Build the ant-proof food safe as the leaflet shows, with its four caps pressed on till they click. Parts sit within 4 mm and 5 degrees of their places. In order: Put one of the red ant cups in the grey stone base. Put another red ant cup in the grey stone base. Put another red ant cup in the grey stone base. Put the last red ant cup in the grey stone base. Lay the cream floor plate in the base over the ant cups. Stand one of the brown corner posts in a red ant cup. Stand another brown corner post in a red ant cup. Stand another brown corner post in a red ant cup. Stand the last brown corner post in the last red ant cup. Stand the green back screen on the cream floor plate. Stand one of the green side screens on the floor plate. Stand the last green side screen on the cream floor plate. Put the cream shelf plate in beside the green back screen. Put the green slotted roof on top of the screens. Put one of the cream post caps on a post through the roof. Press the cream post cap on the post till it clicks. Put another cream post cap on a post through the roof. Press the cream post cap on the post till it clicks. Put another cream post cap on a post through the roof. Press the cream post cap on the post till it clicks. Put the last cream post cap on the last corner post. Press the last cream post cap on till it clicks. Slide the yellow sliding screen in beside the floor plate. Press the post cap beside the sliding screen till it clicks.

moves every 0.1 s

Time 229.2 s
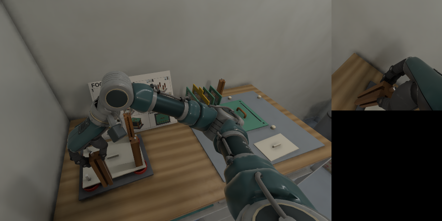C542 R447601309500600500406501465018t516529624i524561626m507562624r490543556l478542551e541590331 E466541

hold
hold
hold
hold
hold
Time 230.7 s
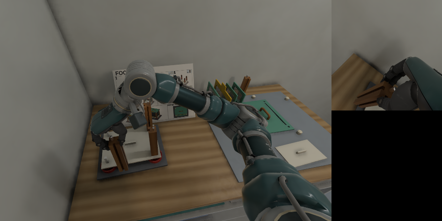C545 R463599318500600500401500483018t516528624i523561625m506561625r490543556l478542551e558589321 E477544

E583526
E556517
Rt502528489m500488495
hold
hold
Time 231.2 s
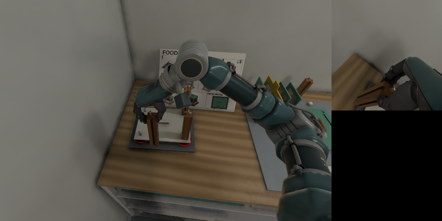C550 R485598324500600500400500507018t516528624i523561625m506561625r490543556l478542551e578587304 E491549

hold
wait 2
R497500506
R495501514
R492501525
R489502532
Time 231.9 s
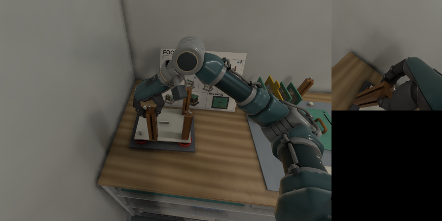C550 R484598332500600500400500507018t516528624i523561625m506562625r490543556l478542551e576587306 E491549

R487501539
R486501544
R485500547
R484501549
R483501549
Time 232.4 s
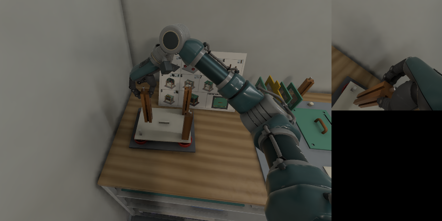C550 R477599355500600499400501507018t516529624i523561625m506562625r490543556l478542551e563584313 E491549

R484501549
R486500545
R488501540
R490501532
R492501525502500500500
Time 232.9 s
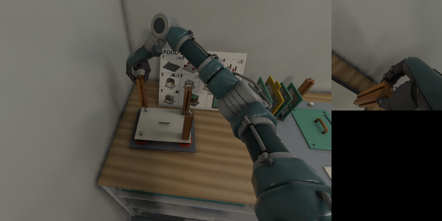C550 R471600376500600499400501507018t516529624i523561625m506562625r490543556l478542551e547577318 E491549

R494502516t501528489m499487494
R497503508
R498505503
R499505501
R499507500
